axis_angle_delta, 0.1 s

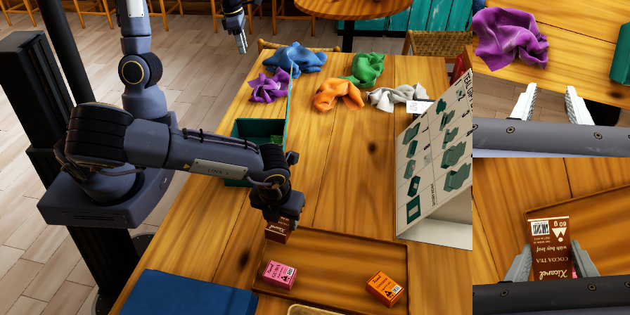R 516 -243 103, 8 24 -97, 95 -32 0, 50. L 354 434 240, 17 0 -98, 0 -100 0, 40. Base. Camera 553 -869 808, -16 76 -63, 99 13 -9

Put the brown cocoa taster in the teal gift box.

right position: -1.8 1.7 2.4; rotation: -0.10 0.08 -0.99 5.5; gripper: 4.1
left position: -0.1 0.0 0.0
base: 0.0 0.0 0.0
